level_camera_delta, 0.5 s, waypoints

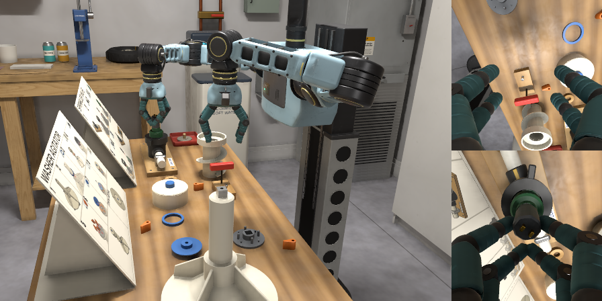R -233 415 1317, 0 100 0, 100 0 -9, 21, tips 18 -18 130, 19 19 131, -19 5 130, -19 -4 130. L 2 339 966, 0 100 1, -100 0 -2, 59, tips 19 38 131, 19 -38 131, -19 -38 131, -19 38 131. Base. Camera 568, 1 37 93, 100 -2 0

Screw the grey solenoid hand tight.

R500499501500505500485t501526487i499461476m500466473r500534473 L500500500500500500501t500500500i500500500m500500500r500500500 B500500500
